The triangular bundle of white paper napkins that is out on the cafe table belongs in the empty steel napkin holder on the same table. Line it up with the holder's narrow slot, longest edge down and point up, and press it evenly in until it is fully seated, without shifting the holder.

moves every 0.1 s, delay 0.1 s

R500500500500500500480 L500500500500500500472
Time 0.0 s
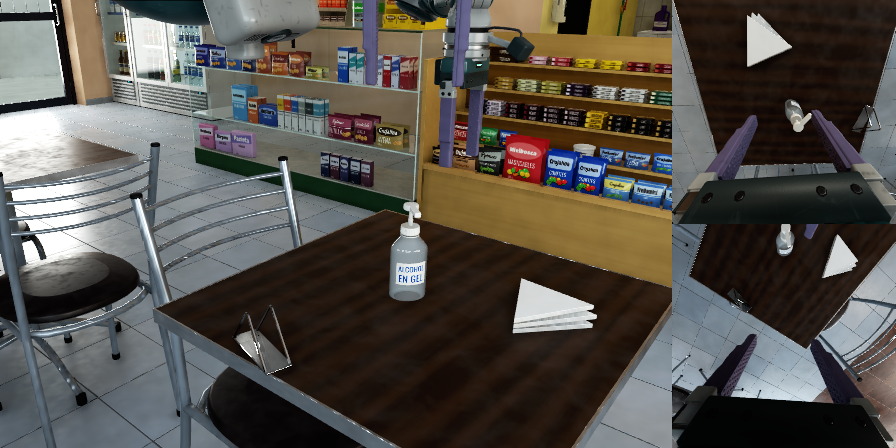C521 R521523410501600503598499479080e470468385 L546558463500600497441498419080e537499520

R498502499502503500500 L501499500
R496506498506506500500 L503498499500499499500
R493510497511510501500 L505498498499498499500
R492512497514512501500 L506497497499498498500
R491512496514514501500 L507497498500498498500
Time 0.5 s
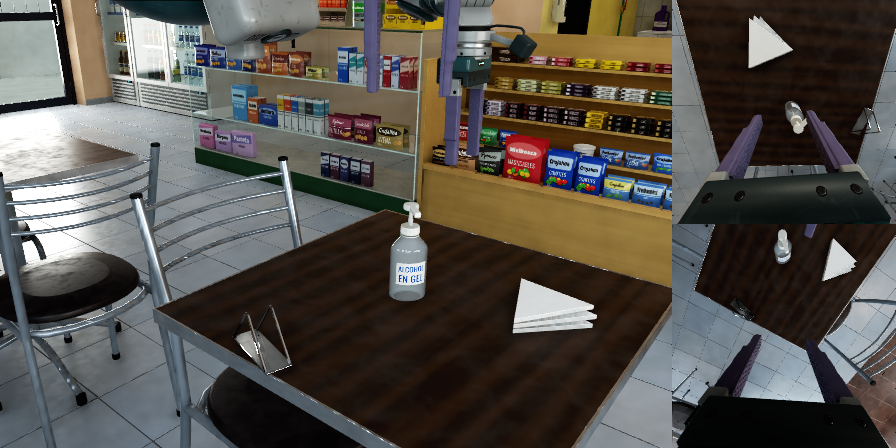C521 R519526410501599513595503469061e468470382 L547557462501600496442498418060e537499519

R492512495514514500500 L507497497500498498500
R492512496515514500500 L507497497499497499500
R492513496515514501500 L507497497499497498500
R491512496515514501500 L508497497499497498500
R492512495514514501500 L509497497499497498500
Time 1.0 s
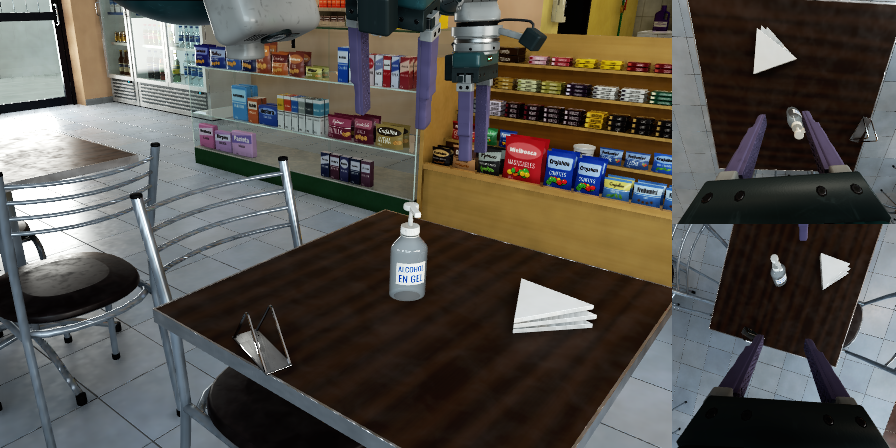C521 R515532407507593537585514449060e458479373 L551556461505600496446499416052e538499518

R492512495514514500500 L509496496499497497500
R492512495515514500500 L509497496499497497500
R492511495515514501500 L509497496499496497500
R493511495515514501500 L510497497499496498500
R493511494514514501500 L511498497499497497500
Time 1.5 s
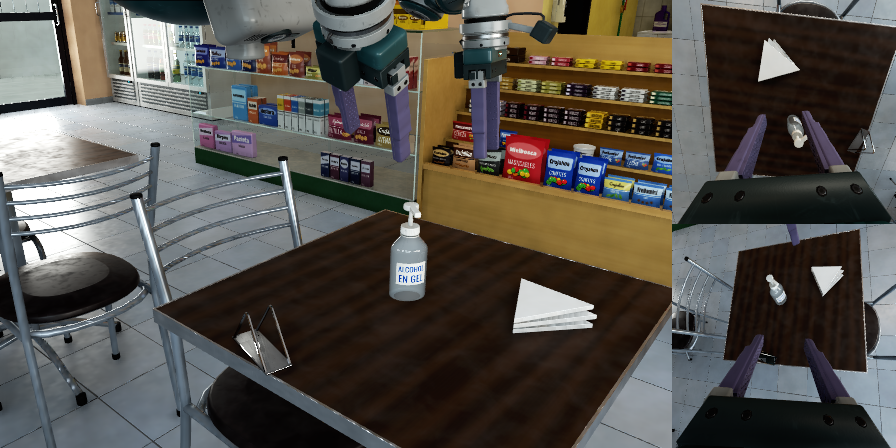C521 R510539405519579558568532434060e443489368 L556554459510599494452500412052e538499517

R493511494514514500500 L510498496499497497500
R493511494514513500500 L509499496499497497500
R493511494514513501500 L509499497499496498500
R493511494515514501500 L510499497499496498500
R493511493515514500500 L510499496499496497500
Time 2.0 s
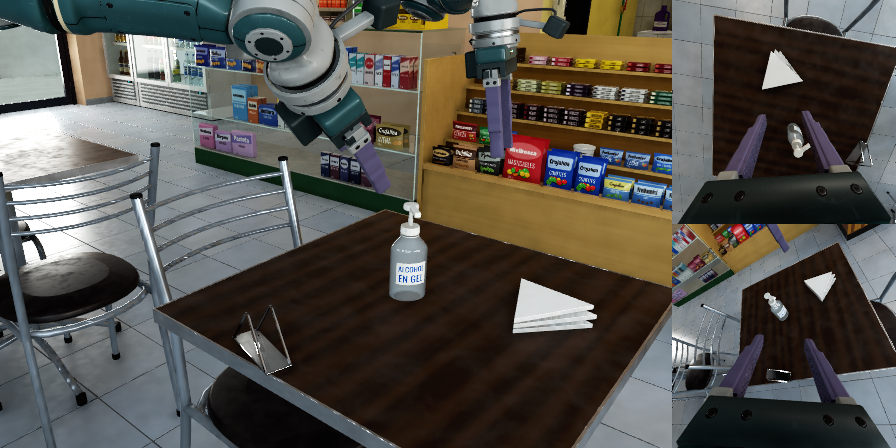C521 R507544402534563570551550430060e432497368 L561553457515599493457500410052e539499515

R493511493514514500500 L510500496499497497500
R494511493514514501500 L510500497499497497500
R494511493514514501500 L510500497500497498500
R493511492515514501500 L509500496499497498500
R493511492515514501500 L509501496499497497500
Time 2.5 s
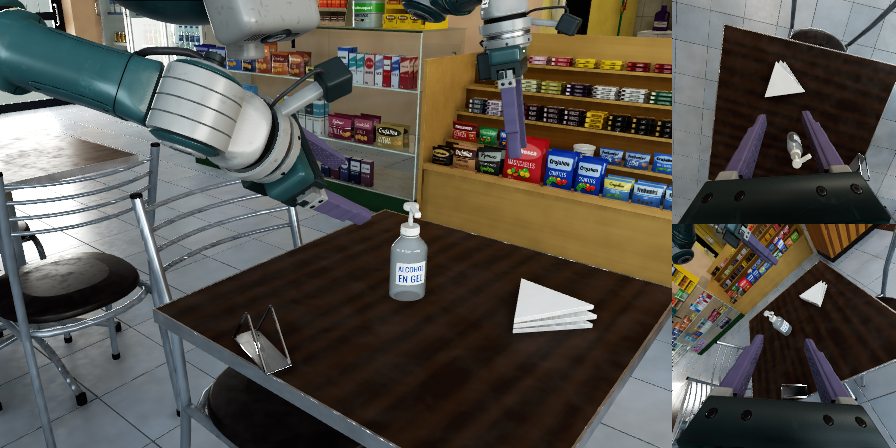C521 R503550398552545573533568435060e423503370 L566553455519598493462501407052e539499513

R493511492514514500500 L510501497499496497500
R494511491514514500500 L510501496499496497500
R493511491514514501500 L510501496499496497500
R493511491515514501500 L510502497499497497500
R493511491514514501500 L510503497499497497500
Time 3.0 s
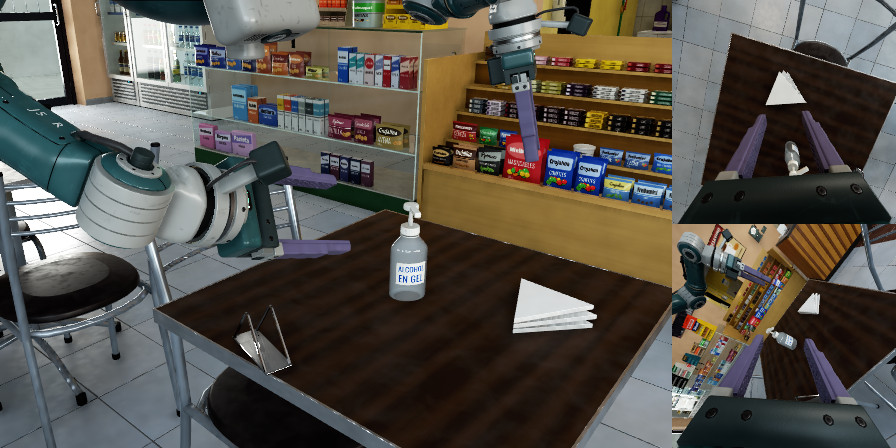C521 R500555393569527567518584448060e417510375 L571554454524597493468501405052e540500511

R494511491514514500500 L509503496499497498500
R494511491514514500500 L509502496499497498500
R493511490515514501500 L509502497499497497500
R492511490515514501500 L508503498499497497500
R493512490514514501500 L508503497499497498500
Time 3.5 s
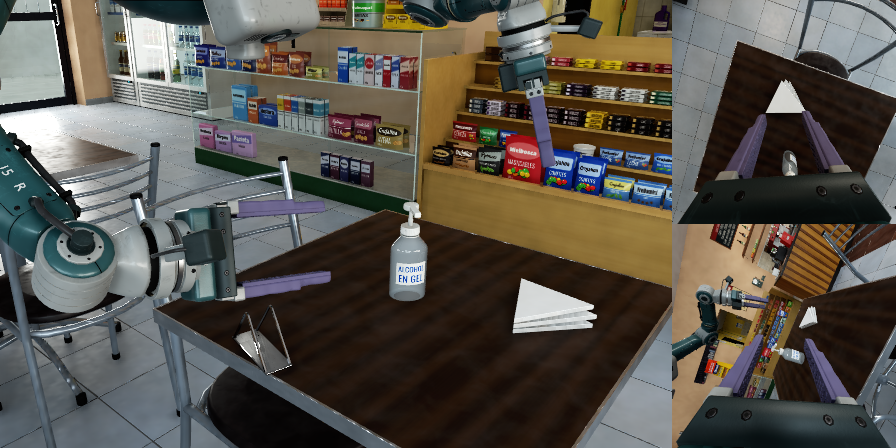C521 R496560389583513555507594467060e414515380 L575555452529596493473501404052e540501509

R493512490514514500500 L507503497499497498500
R493512489514514500500 L507503498500497498500
R492512489515514501500 L506503499500498498500
R493512490514513501500 L506502498499498498500
R494510492512511501500 L506502498
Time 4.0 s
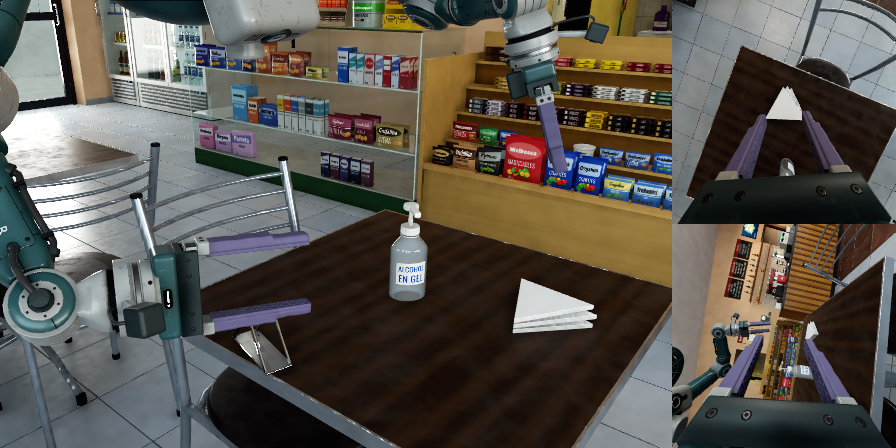C521 R492567383594502533500600493060e413522388 L579557451532594493478500402052e539502507

R496507494508508500500 L504502498
L502501499500499500500
hold
R500500499 L500500500
hold
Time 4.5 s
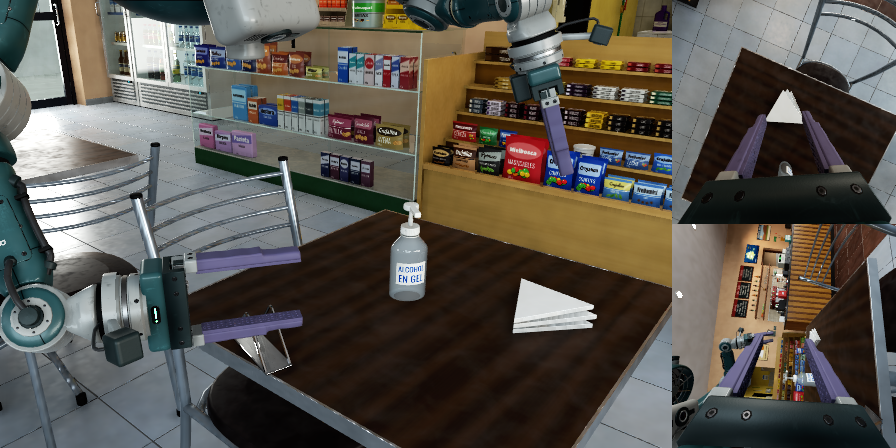C521 R491569381597500526500600500060e414523390 L580557450533594493479500402052e539502506

hold
hold
R500504500e499503499 L500503500e500504501
R500509500e499508499 L500509500e500510501
R500515500e499515499 L500515500e500516500
R500520500e500520500 L500521500e500520500
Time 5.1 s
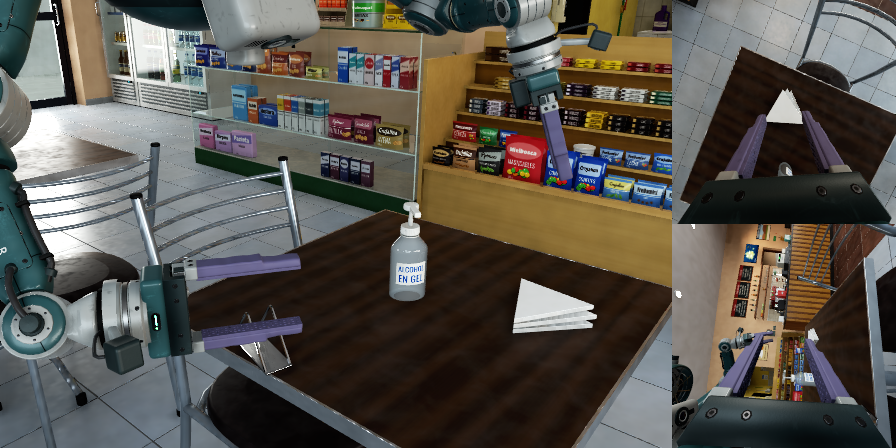C521 R491572381596500526500600500060e414526390 L580561450533594493479500402052e539506506

R500526500e505524501 L500526500e499524500
R500529500e510526503 L500528500e499525500
R500528500e509526502 L500527500e499525500
R500524500e502523501 L500524500e499524501
R500523500e499522500 L500523500e500523501
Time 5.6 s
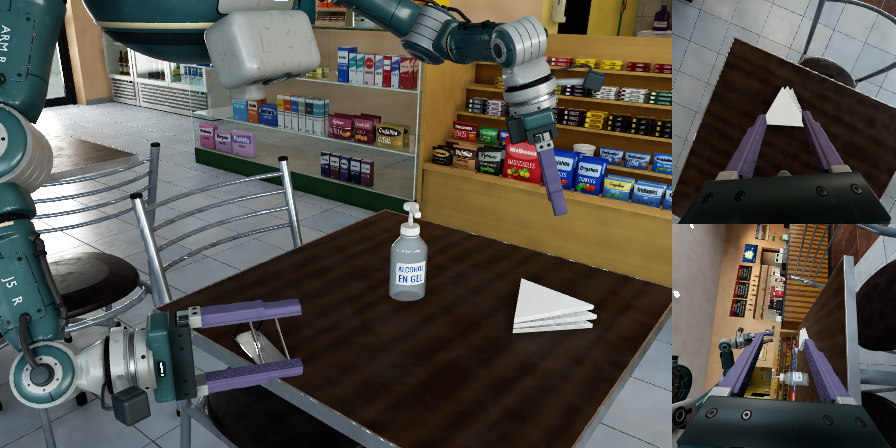C521 R491585381596500526500600500060e417537391 L580573450533594493480500402052e539516506

R500523500e498522500 L500522500e500523501
R501522500e499522500 L500522500e500522500
R500522500e500522500 L500522500e500522500
R500523500e500522500 L500523500e500522500
R500522500e498522500 L500522500e500523500
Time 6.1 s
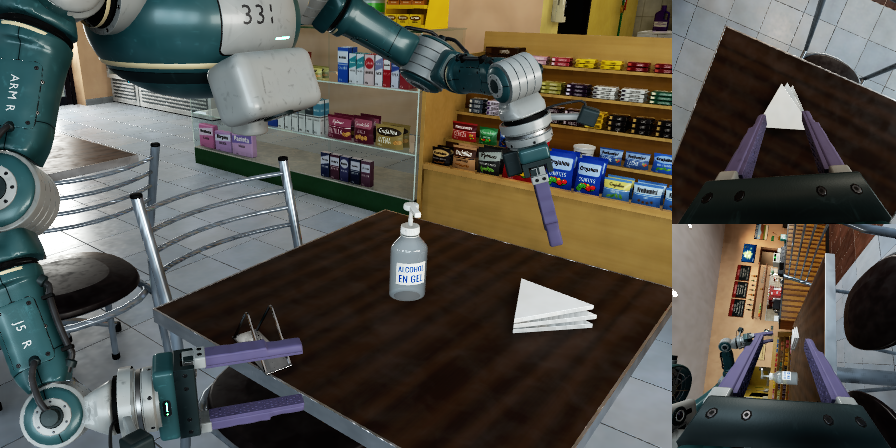C521 R491596381596500526500600500060e417548391 L580585450533594493479500402052e539527506

R500523499e499523500 L500522500e500523500
R500524500e500523500 L500523500e500523500
R500524500e500523500 L500524500e500523500
R500523500e499523500 L500523500e500523500
R500521500e495522499 L500521500e500523500
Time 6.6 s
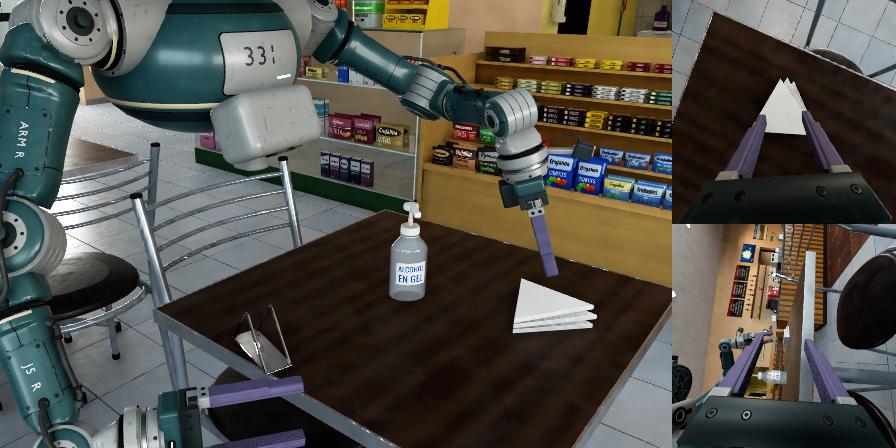C521 R491608381596500526500600500060e417560391 L580596450533594493479500402052e539539506

R500516500e488519498 L500516500e501521501
R500510499e490512498 L500510500e501513501
Re496505499 Le500505500
R500501500
hold
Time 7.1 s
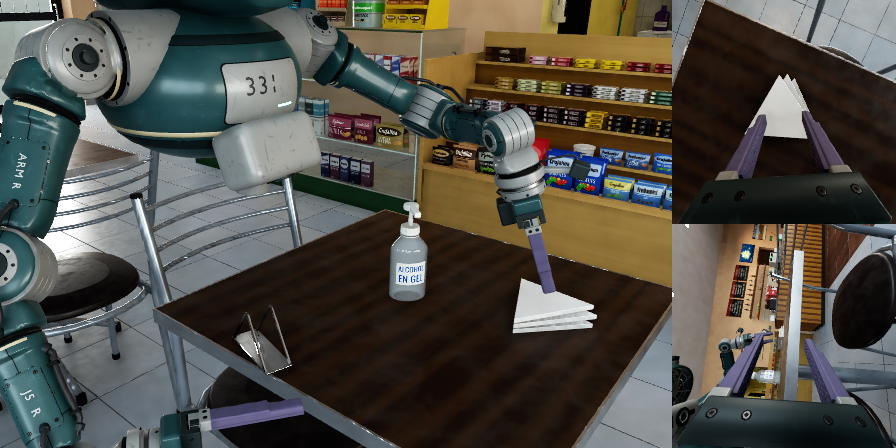C521 R491614381596500526500600500060e413568390 L580602450533594493479500402052e540547506

hold
hold
L500507500
L500513500
L499517500
L499517500
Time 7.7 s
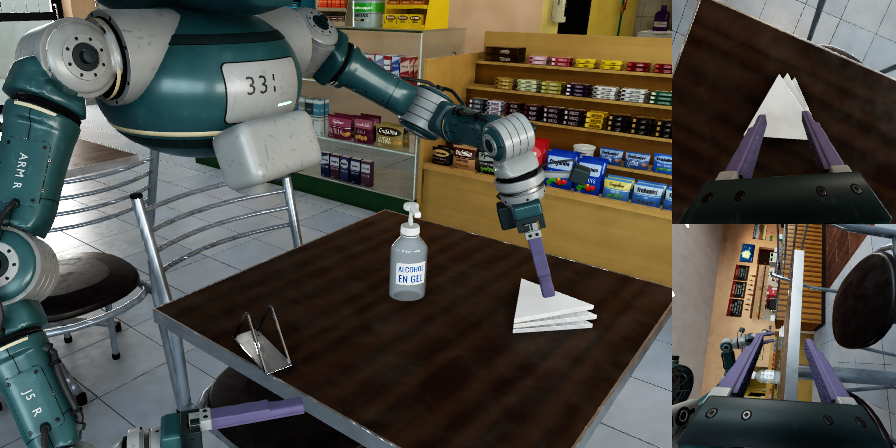C521 R491614381596500526500600500060e413568390 L580605450533594493479500402052e539549505

L500514500
L500510500
L500506500
hold
hold
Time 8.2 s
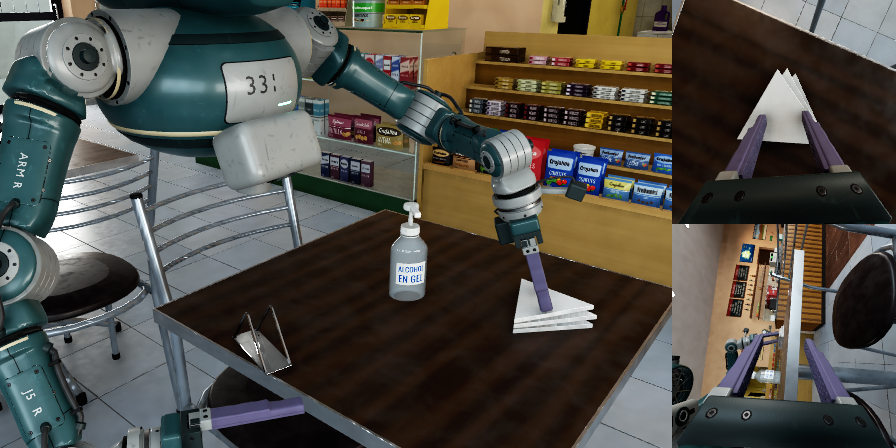C521 R491614381596500526500600500060e414568390 L580610450533594493479500402052e538550505

L494504495500504500500
L487503489500508500500
L478503482500511500500
L474503479500513500500
L473503478500515501500
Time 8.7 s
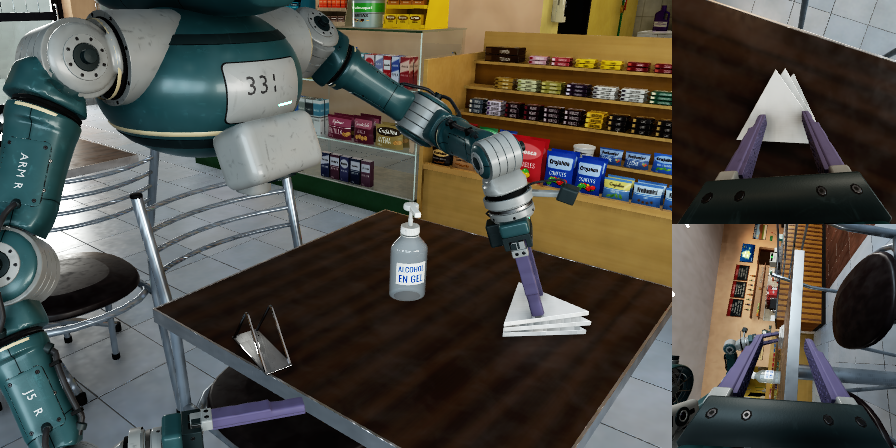C521 R491614381596500526500600500060e414568390 L574610444533594489467500406052e537551504

R499500500 L473503478500515501500
L472503478500515501500
L471503478500515501500
L471503479500515501500
L471503479500515501500
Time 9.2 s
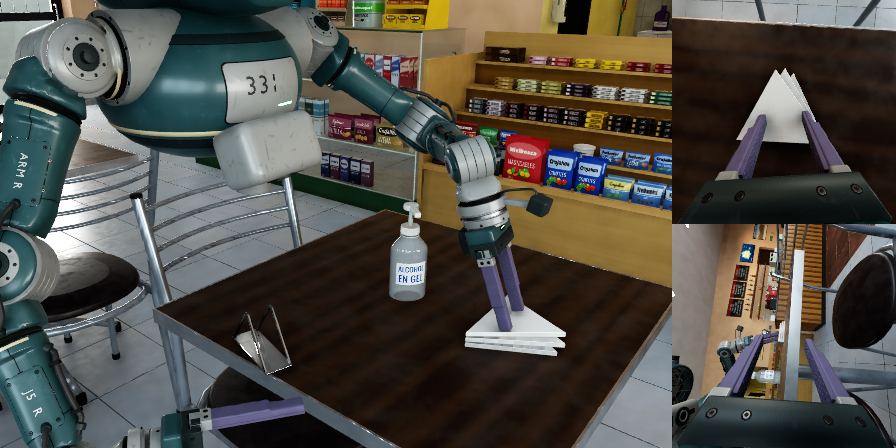C521 R491614381596500526500600500060e413568390 L561610434529594481444500417052e537553500

L471503479500515501500
L471503480500515501500
R498500500 L471503480500515501500
L470503480500515501500
L470503480500515501500
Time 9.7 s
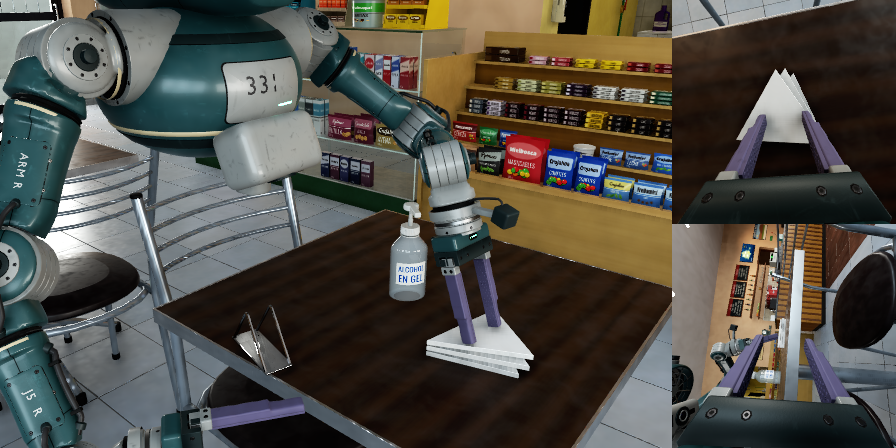C521 R491614381596500526500600500060e413568390 L548610423523594474425500434052e535554494

L470503481500515501500
L470503481500515501500
R499499500 L469503481500515500500
L469503481501515500500
L469503482501515501500
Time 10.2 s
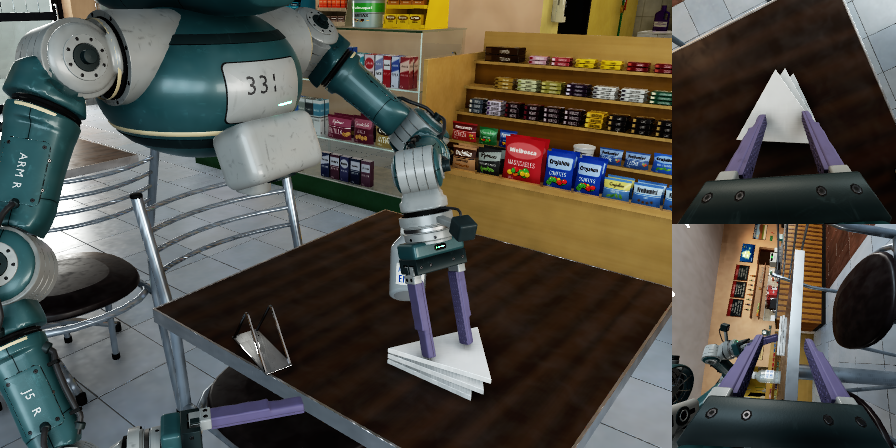C521 R491613381596500526500600500060e413568390 L534610414516594470411501455052e533555487

L470503483500514501500
L470503483500514501500
L469503483500515500500
L468503483500515500500
R498500500 L469503484500515501500
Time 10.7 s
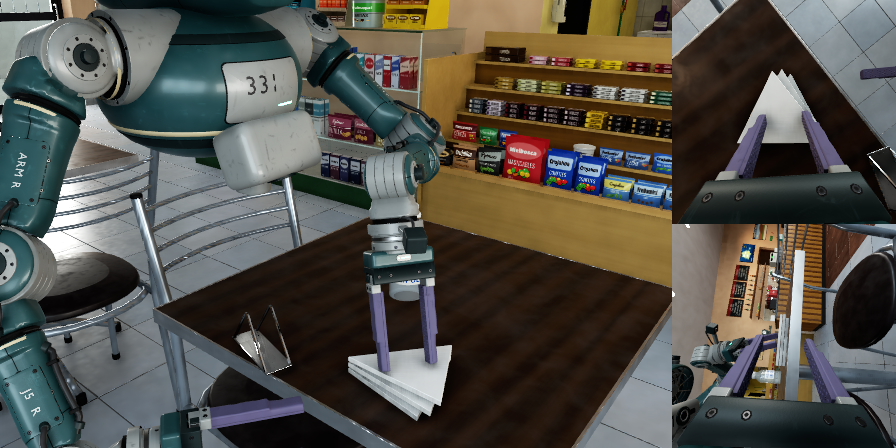C521 R491613381596500526500600500060e413568390 L520610405508594467402501478052e530556478

L469503485501515501500e488502483
L469503485501515500500
L469503485500514500500
R499500500500501501500 L474503488500512500500
L480503491500509501500
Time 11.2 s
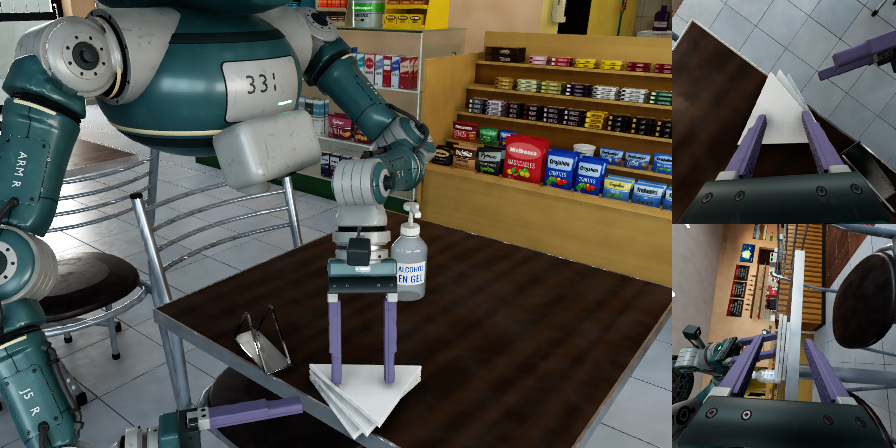C521 R491613381597500526500600500060e412568390 L506610397500594466400501502052e525556470

R499501500500500500500 L488503495
L495503499500502500500
hold
hold
hold
hold
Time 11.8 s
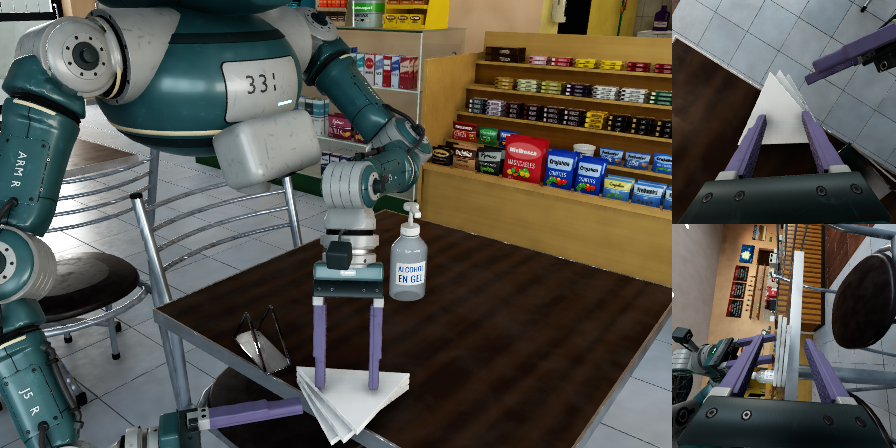C521 R491614381597500526500600500060e413568390 L503610396498594466400500506052e524555468

R508500502
R518500505
R527500507 L499503501
R529500507500501500500
R525500505
R517501504
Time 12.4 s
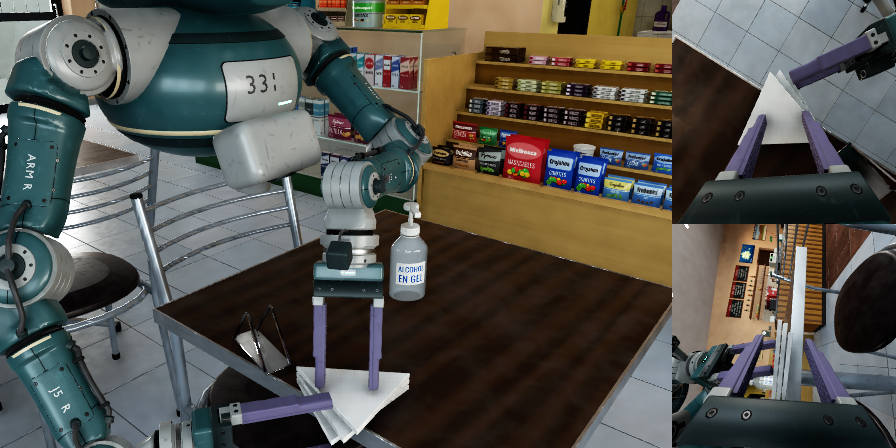C521 R502613384597500525500600500060e420569391 L503610396498594466400500506052e524555468

R509501502
R502501501500500501500
hold
R499500500500500500460
R499500500500500500460
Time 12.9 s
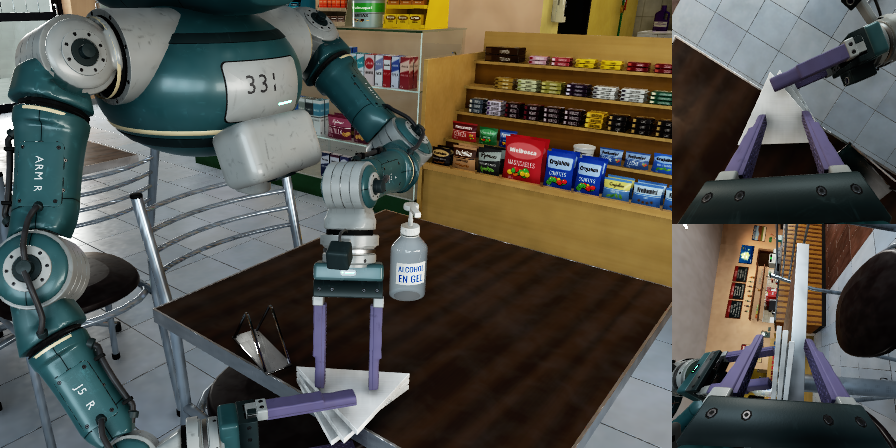C521 R505614384597500525500600500060e421570392 L503610396498594466400500506052e524555468

R500500501500500500460
hold
hold
R499500500500500500460
R499500500500500500460
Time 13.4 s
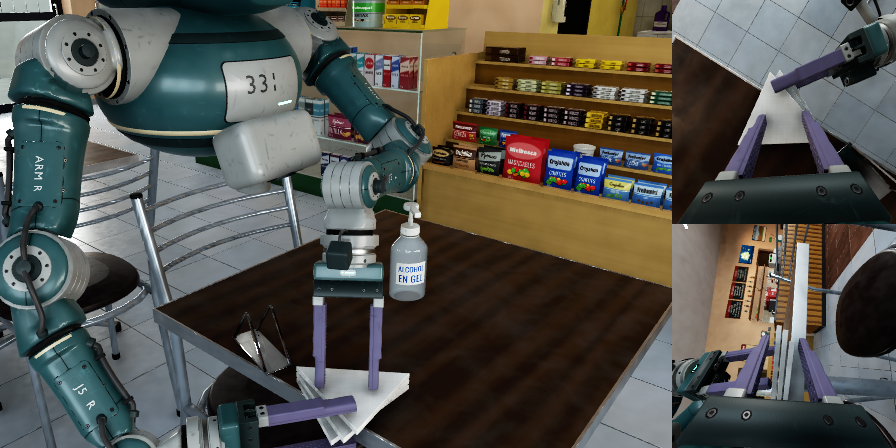C521 R505613385597500525500600500038e421570392 L503610396498594466400500506052e524555468

R499500500500500500467
hold
hold
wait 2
R499498500 L499501501
R499493500e499493499 L499496501e499494500
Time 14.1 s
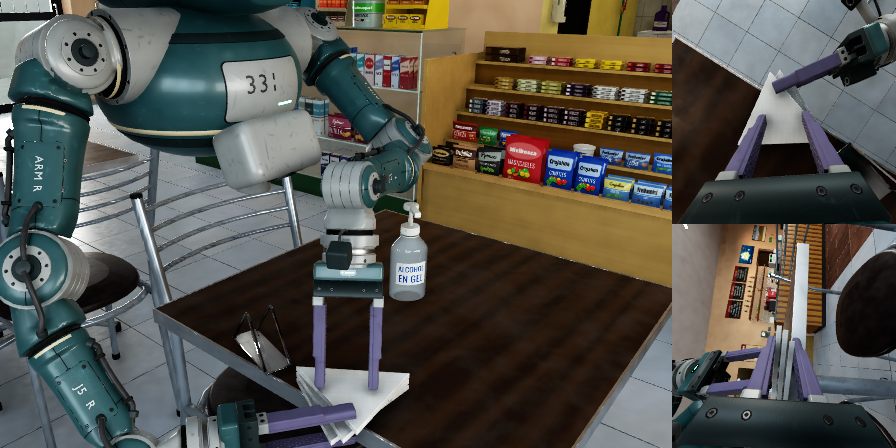C521 R505613384597500525500600500023e421570392 L503610396498594466400500506052e524555468

R499485500e501484499 L499487501e499486500
R501476499e499478499 L500479500e500479500
R501471500e492476498 L501474501e501476499
R500473500e494476499 L500476501e501477500
R500475500e497477499 L500478501e500478500
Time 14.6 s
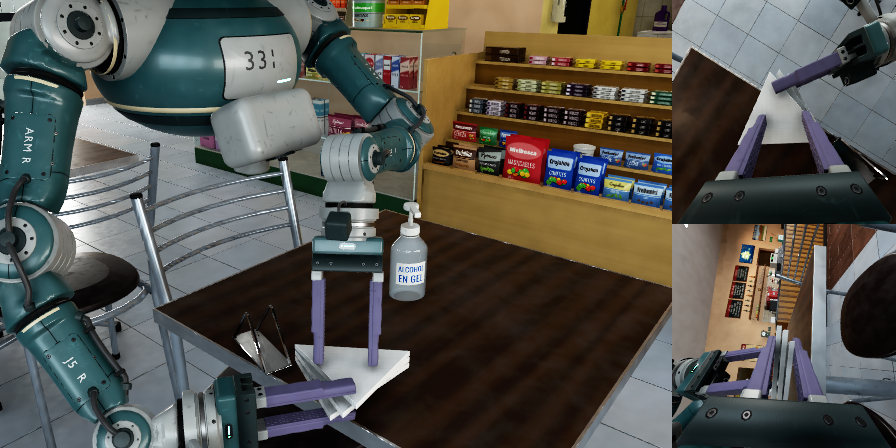C521 R505604385597501525500600499023e419562391 L503600396498594466400500507052e524548468

R500477500e500478500 L500480501e499479500
R501477500e500478500 L500480501e500478500
R500478500502500500500e501478500 L500480501e500478500
R501478500e501478500 L501480501e499479500
R500478500e501479501 L500481500e499479500
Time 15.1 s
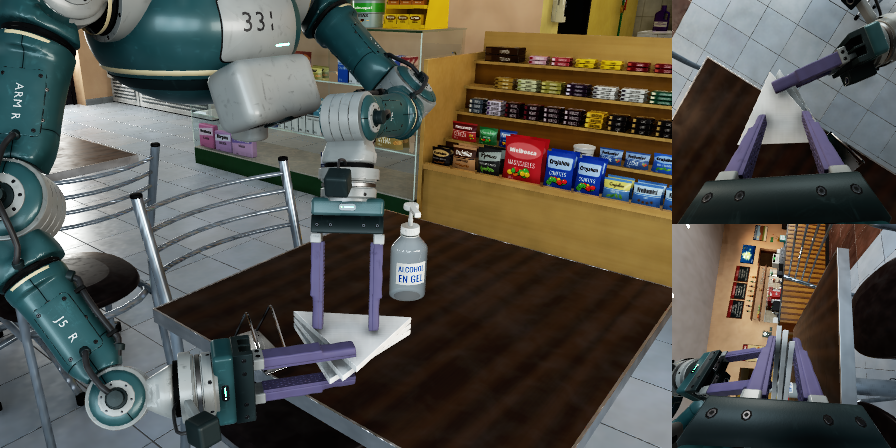C521 R505591385597501525500600500023e418548391 L503587396498594466400500506052e524534468

R500481500e506480502 L500485501e498480500
R500488500e509485503 L500491501e498485501
hold
hold
hold
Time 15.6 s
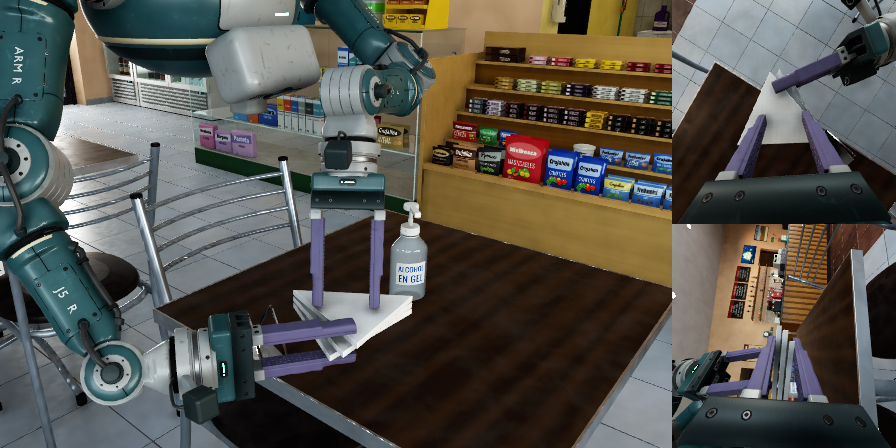C521 R505586385597501525500600500023e421542392 L503583396498594466400500506052e524528468

hold
hold
L500493501
L500484501
L501474500
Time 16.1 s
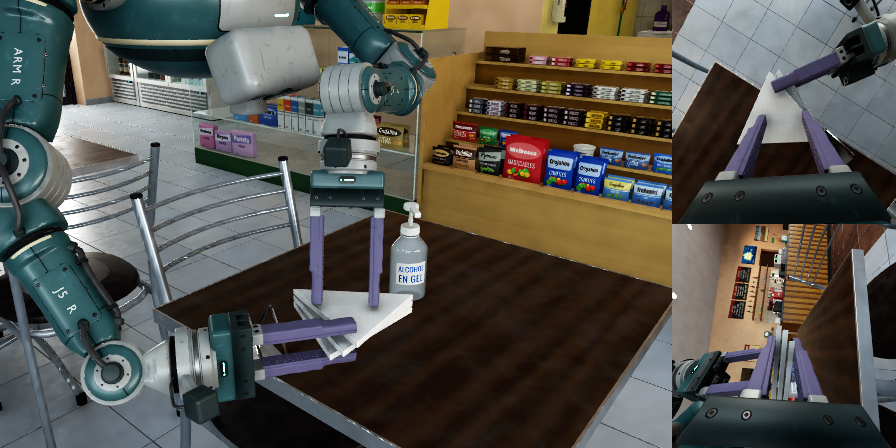C521 R505586384597500525500600501023e421542391 L503580396498594466400500507052e524527468

R501501500 L501471500
R507498498499501501500 L500474499
R513495496497502502500 L500481500
R512495496492504505500 L500490500
R507497499488506507500 L500497500
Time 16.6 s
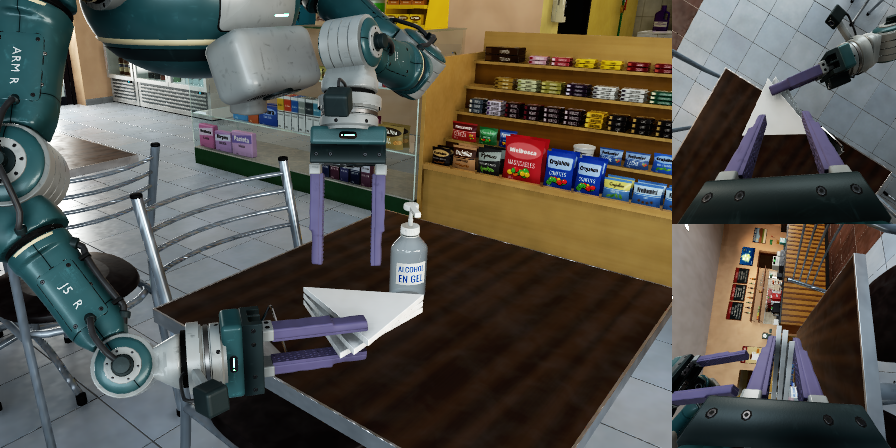C521 R509584383597504522497600496023e418541390 L503569396498594466400500506052e527523466

R502497504485507509500
R500495507485508509500
R497493510485508509500
R494493513484508509500
R491493515484507509500
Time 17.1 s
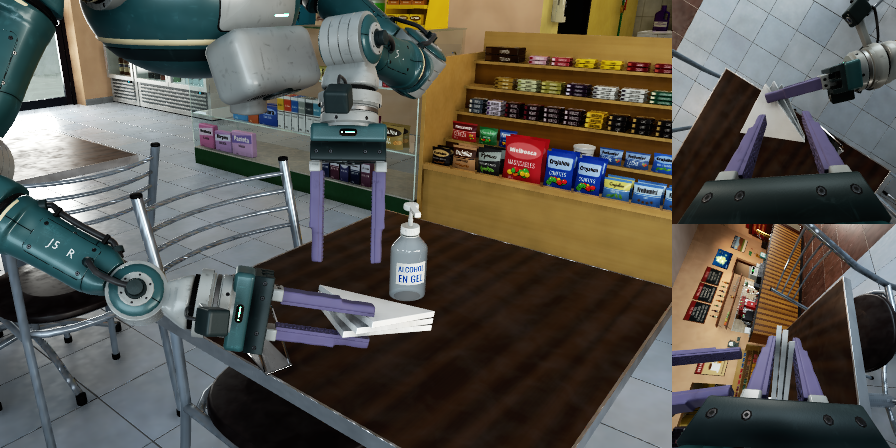C521 R508582387597525505478593471023e403539393 L503569396498594466400500507052e527523466

R489493517484507509500
R487493518485508509500
R485493519485508509500
R483493521484508509500
R483491524484507509500
